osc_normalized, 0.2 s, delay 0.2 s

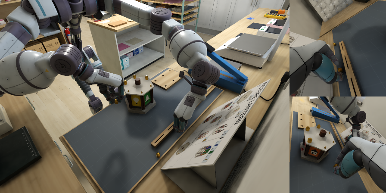R 692 -195 158, 2 2 -100, 63 77 3, 2, tips 21 40 153, 24 71 155, 9 56 79. L 937 -40 40, 0 -3 -100, -15 99 -3, 16, tips 22 -33 153, 23 -84 155, 9 -54 93. Base. Camera 1161 -437 610, -57 49 -66, 70 71 -7

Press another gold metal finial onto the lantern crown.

[-0.041, 0.156, 0.030, 0.000, 0.000, 0.000, 1.00, 0.000, 0.000, 0.000, 0.000, 0.000, 0.000, 0.000, 0.000, 0.000, 0.000, 0.000, 0.000, 0.000, 0.000, 0.000, 0.73, 0.000, 0.000, 0.000, 0.000, 0.000, 0.000, 0.000, 0.000, 0.000, 0.000, 0.000, 0.000]
